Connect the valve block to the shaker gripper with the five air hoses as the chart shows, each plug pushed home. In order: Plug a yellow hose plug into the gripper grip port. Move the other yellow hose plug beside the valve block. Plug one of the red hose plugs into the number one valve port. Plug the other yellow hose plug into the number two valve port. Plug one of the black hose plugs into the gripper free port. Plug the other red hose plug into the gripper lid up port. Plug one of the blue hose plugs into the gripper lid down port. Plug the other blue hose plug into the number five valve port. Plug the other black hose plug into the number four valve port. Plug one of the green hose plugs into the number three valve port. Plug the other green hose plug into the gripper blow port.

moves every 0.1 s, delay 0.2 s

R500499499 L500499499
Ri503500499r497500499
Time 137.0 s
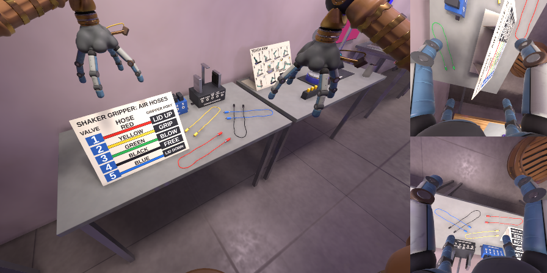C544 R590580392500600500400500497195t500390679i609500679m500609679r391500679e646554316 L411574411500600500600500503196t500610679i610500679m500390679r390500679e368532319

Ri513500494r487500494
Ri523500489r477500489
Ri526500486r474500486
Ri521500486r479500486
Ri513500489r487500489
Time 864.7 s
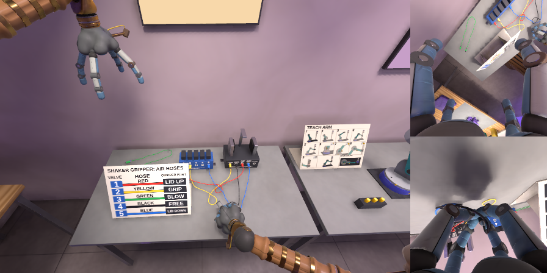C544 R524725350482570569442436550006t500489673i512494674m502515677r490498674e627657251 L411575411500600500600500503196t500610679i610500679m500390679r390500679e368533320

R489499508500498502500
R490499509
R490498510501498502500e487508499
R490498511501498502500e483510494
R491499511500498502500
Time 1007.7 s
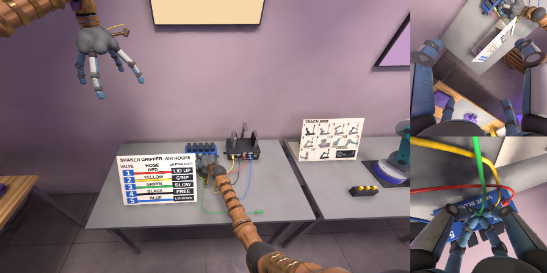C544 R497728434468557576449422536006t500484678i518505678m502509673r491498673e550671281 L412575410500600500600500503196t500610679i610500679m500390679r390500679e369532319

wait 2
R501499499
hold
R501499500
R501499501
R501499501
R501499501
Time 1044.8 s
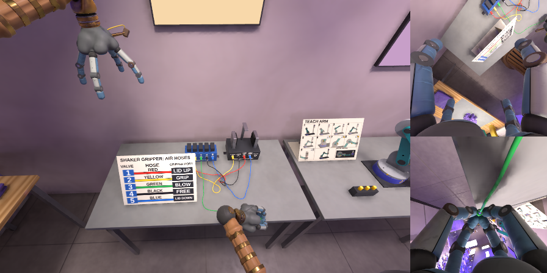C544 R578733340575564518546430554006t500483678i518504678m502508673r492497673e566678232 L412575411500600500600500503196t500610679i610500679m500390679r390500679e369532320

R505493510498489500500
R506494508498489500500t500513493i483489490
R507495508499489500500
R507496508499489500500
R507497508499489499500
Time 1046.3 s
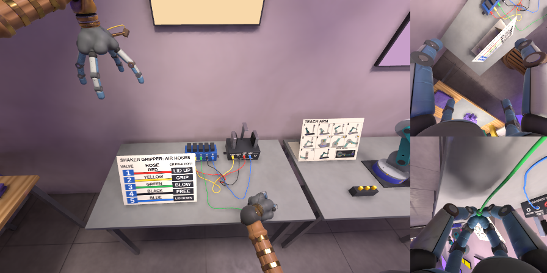C544 R586727360552567553504436577006t500482678i518503678m502508673r492497673e573675221 L411575411500600500600500503196t500610679i610500679m500390679r390500679e369532320

R507497510501489501500
R507497509501489501500e510498498
R507498510501488500500
R507498512501488500500
R507498511501489501500
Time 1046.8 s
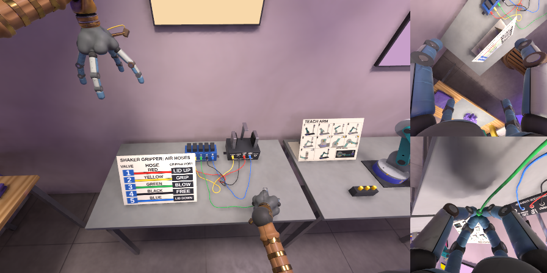C544 R589726366540566564488435575006t500482678i518503678m502508673r492497673e577674218 L411575411500600500600500503196t500610679i610500679m500390679r390500679e369532320

R507498511501489501500
R507499512502489501500
R507499513502489502500
R507500514502489502500
R507500515502489503500
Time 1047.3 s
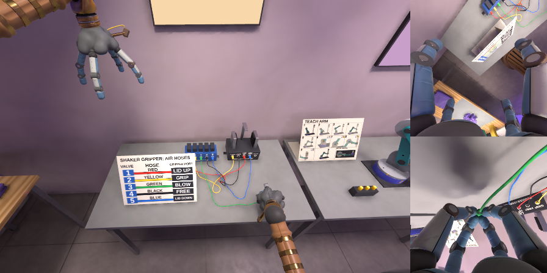C544 R592725374524565572473433569006t500482678i518503678m502508673r492497673e581674218 L411575411500600500600500503196t500610679i610500679m500390679r390500679e369532320

R507500515501489503500i484488490
R507499516501489502500
R506499517502489502500
R506500517502489503500
R506500517502489503500
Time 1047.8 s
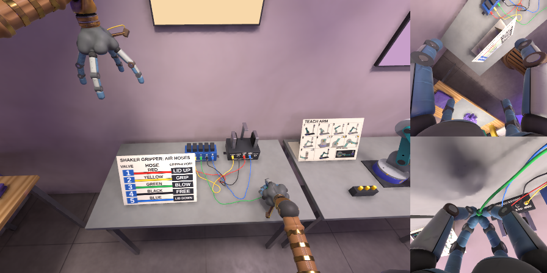C544 R595725383506564577462430561006t500482678i518503678m502508673r492497673e586674224 L411575411500600500600500503196t500610679i610500679m500390679r390500679e368532320

R505499517502490502500
R504499517501491502500e506501522
R502499516501492502500
R502499516501494502500
R502500517500495502500
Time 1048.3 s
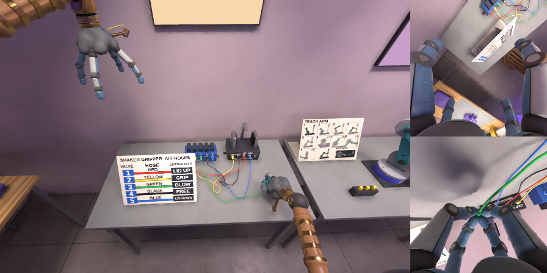C544 R597725394489562578454427551006t500482678i518503678m502508673r492497673e590674234 L411575411500600500600500503196t500610679i610500679m500390679r390500679e368532319

R501500516500496501500e484505527
R501500513500496501500e486503523
R500501511500497501500
R499501513501497501500
R501500515501496502500
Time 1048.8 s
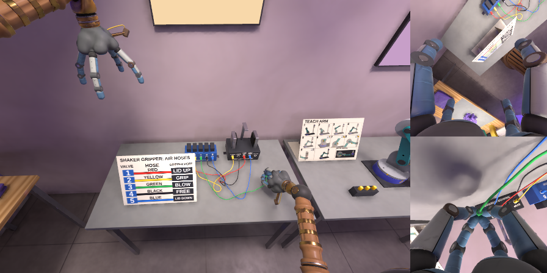C544 R597725402479561576452426547006t500482678i518503678m502508673r492497673e587675246 L411575411500600500600500503196t500610679i610500679m500390679r390500679e368532319

R500499517501495502500
R499499518501495501500
R498499516500496501500t499513492i485488491
R498498511500497501500
R499498505
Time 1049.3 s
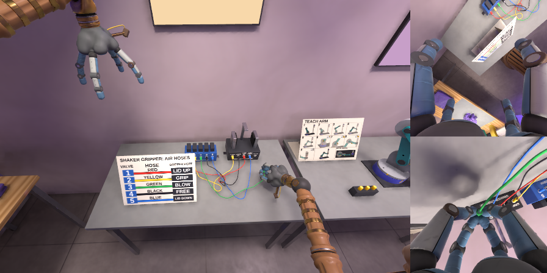C544 R596726412471560574450424542006t500483678i518503678m502508673r492497673e600671256 L411575410500600500600500503196t500610679i610500679m500390679r390500679e368532319

hold
hold
hold
hold
hold
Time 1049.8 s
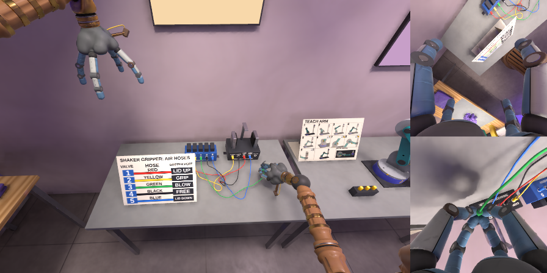C544 R595726415469560574450424541006t500483678i518503678m502508673r492497673e605668259 L411575410500600500600500503196t500610679i610500679m500390679r390500679e368532319

hold
R499499499
hold
hold
hold
R500499498
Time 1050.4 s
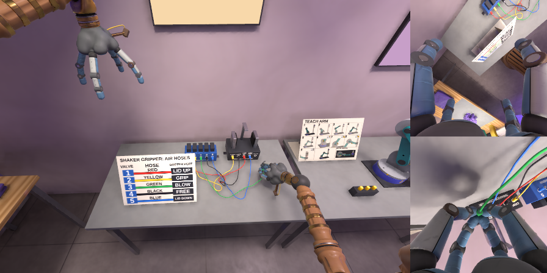C544 R595726415469560574450424541006t500483678i518503678m502508673r492497673e605668259 L411575410500600500600500503196t500610679i610500679m500390679r390500679e368532319

R500499497 B501500500
R500499496 B503500500
R500499495 B504500500
R500500494 B505500500
R501500492 B507500500
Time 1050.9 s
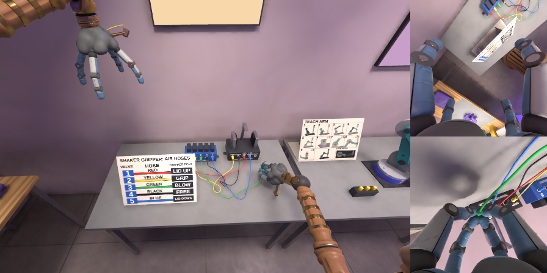C544 R595726414469560574450424541006t500483678i518503678m502508673r492497673e605669259 L411575411500600500600500503196t500610679i610500679m500390679r390500679e368532319

R501499490 B508500500
R500499490 B509500500
R500499489 B510500500
R501500488 B511500500
R500500487 B511500500
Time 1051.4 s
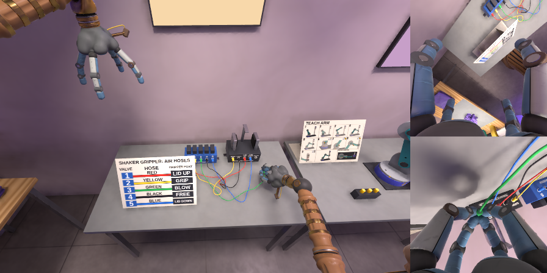C544 R596726409469560574450424541006t500483678i518503678m502508673r492497673e601670254 L411575411500600500600500503196t500610679i610500679m500390679r390500679e368532319

R500499486e490505492 B512500500
R501499486 B512500500
R500499486 B513500500
R501499485 B513500500
R500500485 B513500500
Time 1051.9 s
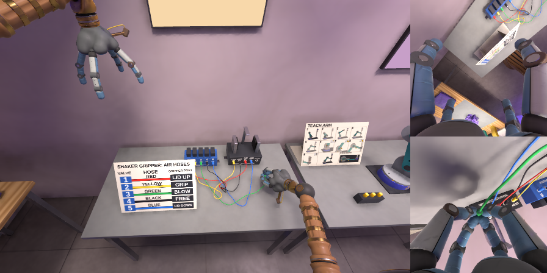C544 R596725403469560574450424541006t500483678i518503678m502508673r492497673e596673248 L411574410500600500600500503196t500610679i610500679m500390679r390500679e368532319

R500500486 B512500500
R501499487 B512500500
R501499487 B512500500
R501499487 B511500500
R500499488 B510500500
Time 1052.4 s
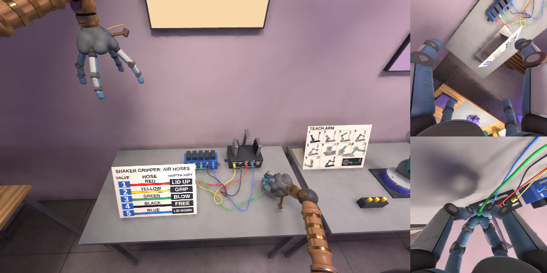C544 R596725395470560574450424541006t500483678i518503678m502508673r492497673e593674242 L411574410500600500600500503196t500610679i610500679m500390679r390500679e368532319

R500499489t499513492 B509500500
R500499491 B508500500
R500499492 B507500499
R500499493 B505500500
R500500495 B504500500
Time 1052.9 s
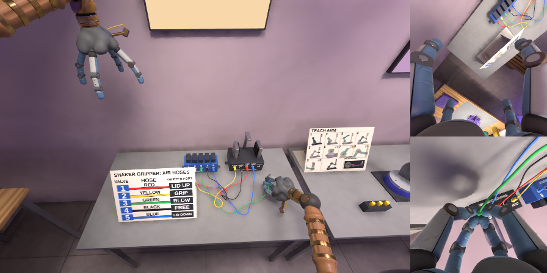C544 R596725390470560574450424541006t500483677i518503678m502508673r492497673e594673236 L411574410500600500600500503196t500610679i610500679m500390679r390500679e368532319

R500500496
B501500500
R500499498t499513492
Rt499513492
Rt499513492
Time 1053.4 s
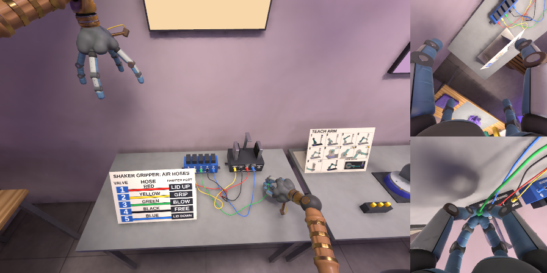C544 R596726389469560574450424541006t500483677i518503678m502508673r492497673e595673235 L411574410500600500600500503196t500610679i610500679m500390679r390500679e368532319

Rt499513492
Rt499513492
Rt499513492
Rt499513492
Rt499513492
Rt499513492
Rt499513492
R499500501t499513492
R498500504t499513492
R498500508t499513492
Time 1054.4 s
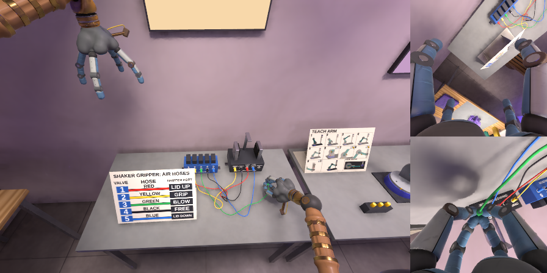C544 R596726389469560574450424541006t500483677i518503678m502508673r492497673e595673235 L411574411500600500600500503196t500610679i610500679m500390679r390500679e368532319

R498500512t499513493i485488492
R497501513t499513493
R497501513t499513492
R498501513501501500500t499514492
R498501512t499513492
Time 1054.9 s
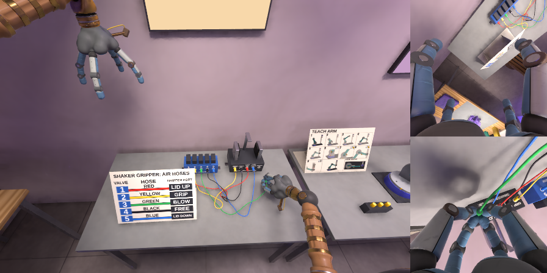C544 R595726395469560574450424541006t500483678i518503678m503508673r492497673e592674241 L411575411500600500600500503196t500610679i610500679m500390679r390500679e368532319

R498500512501500500500t499513492
R499500513t499513492
R499501513t499513492
R497501512t499513492
R498500512t499513493
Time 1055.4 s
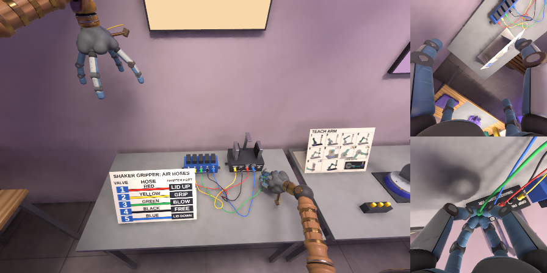C544 R593728404468559574450423540005t500483677i518503678m503508673r492497673e594673250 L411574411500600500600500503196t500610679i610500679m500390679r390500679e368532319

R498499512t499513493
R498499510t499513493
R499500507501501500500t499513492
R499500504t499513492
Rt499513492
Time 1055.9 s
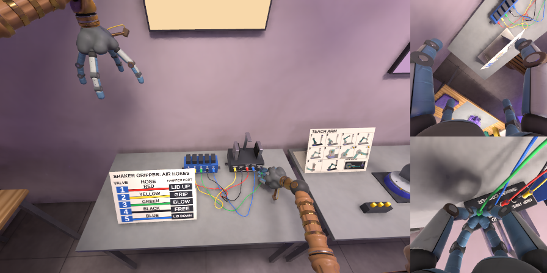C544 R592728410469559574450423540005t500483678i518503678m503508673r492497673e598671254 L411574410500600500600500503196t500610679i610500679m500390679r390500679e368532319

Rt499513493
Rt499513493
Rt499513492
R500499500t499513492
R500500501t499513492
R500500502t499513492
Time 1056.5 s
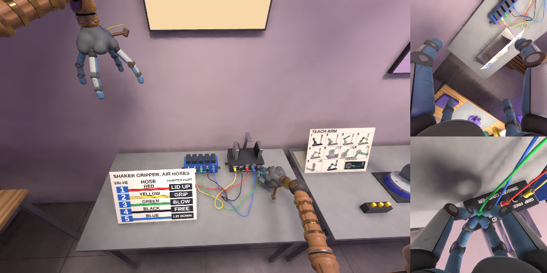C544 R592728411469559575451423540005t500483678i518503678m503508673r492497673e599671255 L411574410500600500600500503196t500610679i610500679m500390679r390500679e368532319

R500499502t499513492
R500500502t499513492
R500500502t499513492
R500500501t499513493i484489491
Rt499513493
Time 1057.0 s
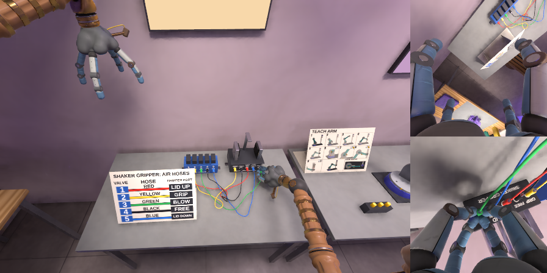C544 R592728412469559575451423540005t500483677i518503678m503508673r492497673e600671257 L411574410500600500600500503196t500610679i610500679m500390679r390500679e368532319

Rt499513492
Rt499513492
R500499499t499513492
Rt499513492
R500498499t499513492
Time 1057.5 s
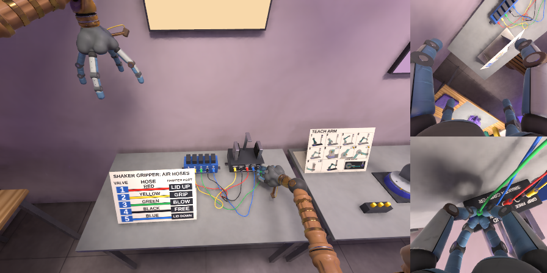C544 R592729413469559575451423540005t500483677i518503678m503508673r492497673e601670257 L411574410500600500600500503196t500610679i610500679m500390679r390500679e368532319

Rt499513492
R499498499t499513493
R499498500t499513493
R500499501t499513492
Rt499513492
R500499500t499513492
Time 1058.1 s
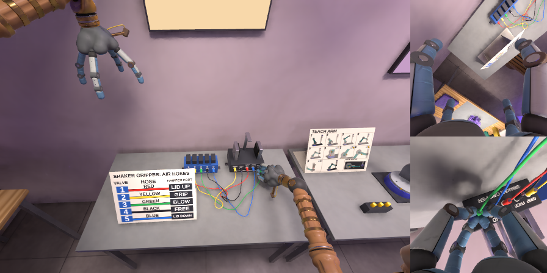C544 R592728413469559575451423540005t500483678i518503678m503508673r492497673e601670258 L411574410500600500600500503196t500610679i610500679m500390679r390500679e368532319

R500499500t499513492
R500499500t499513492
R500499500t499512492
R500499500t499512492
R500499501t499513493
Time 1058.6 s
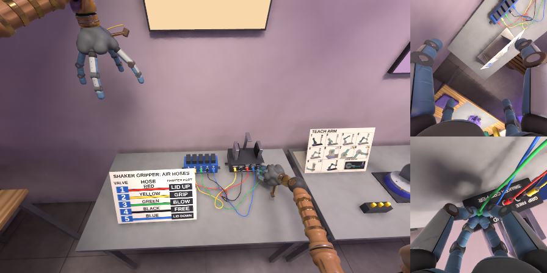C544 R592728414469559575451423540005t500483677i518503678m503508673r492497673e602670259 L411574410500600500600500503196t500610679i610500679m500390679r390500679e368532319

R500499501t499513493
R501499500t499512493
Rt499512493
Rt499512493i484489490
Rt499512493
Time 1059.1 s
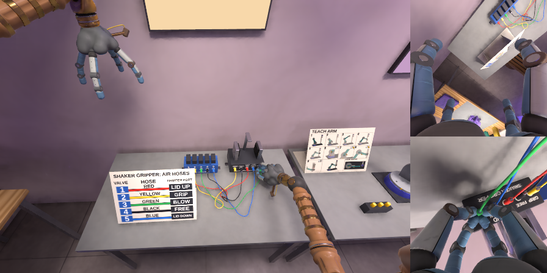C544 R592728415469559575451423540005t500483677i518503678m503508673r492497673e602669259 L411574410500600500600500503196t500610679i610500679m500390679r390500679e368532319

Rt499516491i483489490m497492495r508503495
R500499500501500500500t498523485i472489482m497482487r518503487
R500499500502500500500t498525482i468489478m497479483r521503483
R500500500502501501500t498525483
R500500501502501501500t499522485m497479484
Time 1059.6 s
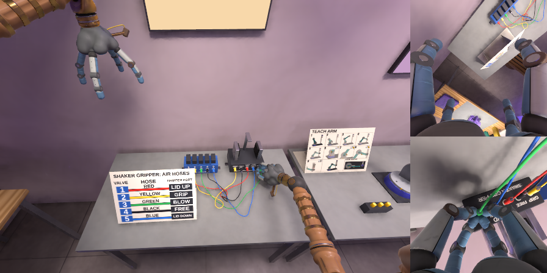C544 R592728415469558575451423540004t500484677i518503678m503508672r493497672e602669259 L411574410500600500600500503196t500610679i610500679m500390679r390500679e368532319

R500500501502501500500t499522485r520503485
R500500501502501500500t499522485
R500500501503501500500t499522485
R499500501503501500500t499522485e494502502
R499500501t499522486
